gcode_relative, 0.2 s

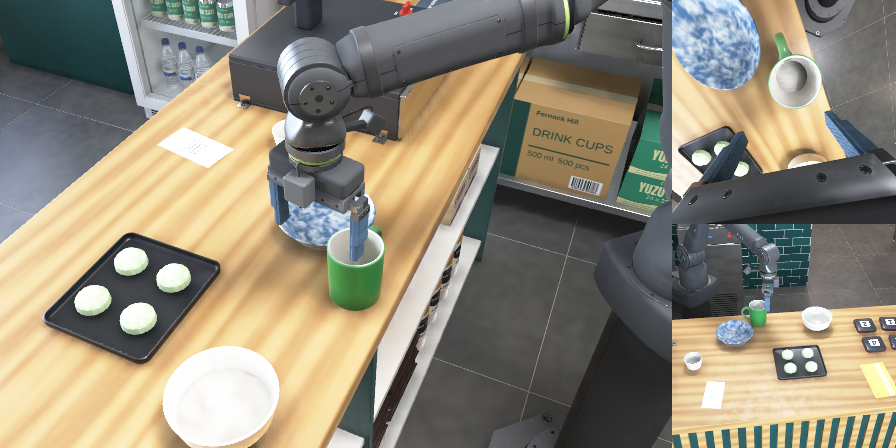R 600 -102 144, 0 0 -100, -57 82 0, 110. Camera 791 494 729, -25 -69 -67, -94 35 -1

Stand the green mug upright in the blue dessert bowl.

G91 G1 X-26.1 Y-2.1 Z-1.8
